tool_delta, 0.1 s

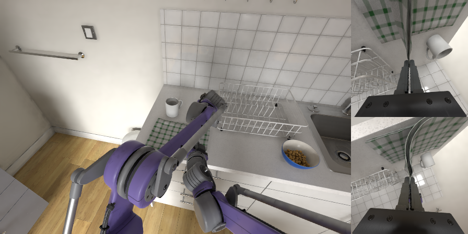R 86 582 472, 7 36 93, -87 -44 24, 3. L 124 580 656, -7 76 65, -94 -26 21, 3. Camera 707, 0 69 72, 100 0 0

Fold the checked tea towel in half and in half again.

R511481505505500511497 L508484512495501504501
